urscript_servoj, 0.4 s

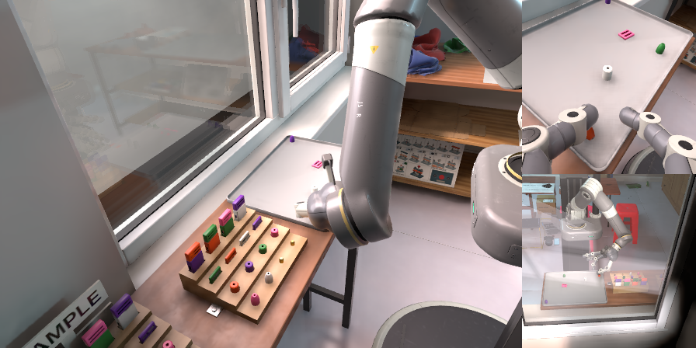R joints -9 40 42 129 136 -101 105, 446 99 47, 39 -71 -59, -85 -52 6, 23, tips 0 -24 176, 30 123 159, 0 22 178, -30 125 157. Torso joints 731. Camera 271 692 552, 40 -72 -56, -90 -44 -8
servoj([-0.1568, 0.7053, 0.7357, 2.2513, 2.3694, -1.7569, 1.8296])
rq_move(216)
set_thumb([0.000, -0.024, 0.176])
set_index([0.030, 0.123, 0.159])
set_middle([0.000, 0.022, 0.178])
set_ring([-0.030, 0.125, 0.157])
set_torso([0.731])

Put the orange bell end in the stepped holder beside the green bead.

servoj([-0.1081, 0.6730, 0.8045, 2.3730, 2.1833, -1.6967, 1.8119])
rq_move(215)
set_thumb([0.000, -0.025, 0.176])
set_index([0.030, 0.125, 0.157])
set_ring([-0.030, 0.124, 0.157])
